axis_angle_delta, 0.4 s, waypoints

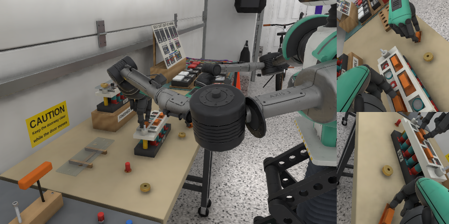R 428 -157 868, 0 1 -100, 58 81 0, 22, tips 15 21 124, 15 73 125, 7 43 74, -10 40 66, -21 39 60. L 556 49 944, -1 1 -100, 0 100 1, 12, tips 15 -28 125, 16 -67 125, 6 -45 63, -10 -43 56, -22 -42 51. Base. Camera 278 766 1298, 24 -89 -38, -96 -27 0

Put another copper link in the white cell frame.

right position: 0.0 0.0 0.0; gripper: 2.2; thumb: -0.1 0.1 0.0; index: 0.0 0.0 0.0; middle: 0.0 0.0 0.0; ring: 0.0 0.1 -0.1; little: 0.0 0.0 0.0
left position: 0.0 0.0 0.2; rotation: 0.27 0.96 -0.05 0.3; gripper: 1.4; thumb: 0.0 0.2 0.0; index: 0.0 -0.1 0.0; middle: 0.0 0.1 0.0; ring: 0.0 0.1 0.0; little: 0.1 0.0 0.0
base: 0.0 0.0 0.0
